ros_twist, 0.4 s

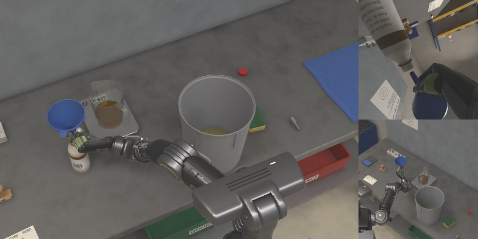R 683 -334 220, 82 -38 42, 42 91 0, 0, tips 16 47 112, 17 75 113, 6 51 61, -12 48 55, -26 46 51. Camera 42 505 1637, 20 -56 -81, -94 -33 0

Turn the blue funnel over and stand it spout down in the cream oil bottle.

twist: {linear: {x: -0.003, y: -0.006, z: -0.037}, angular: {x: 0.00, y: 0.00, z: 0.00}}
gripper: {position: 0.000}
thumb: {thumb_x: 0.000, thumb_y: 0.000, thumb_z: 0.000}
index: {index_x: 0.000, index_y: 0.000, index_z: 0.000}
middle: {middle_x: 0.000, middle_y: 0.000, middle_z: 0.000}
ring: {ring_x: 0.000, ring_y: 0.000, ring_z: 0.000}
little: {little_x: 0.000, little_y: 0.000, little_z: 0.000}
